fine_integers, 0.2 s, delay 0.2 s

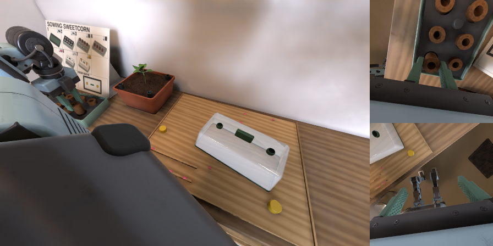R 339 -137 271, 0 0 -100, 0 -100 0, 110. L 170 636 84, -3 5 -100, 86 51 0, 35. Base. Head 46 48. Camera 193 57 412, 47 48 -74, 72 -70 0
33904,-13659,27099,31411,-11,6,11000,16970,63612,8395,-15346,-26819,-435,3470,0,0,0,7984,8311

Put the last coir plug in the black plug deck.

33903,-13658,27096,31411,-9,5,11000,17024,63561,7356,-15347,-26817,-432,3010,-2,4,-2,7984,8308
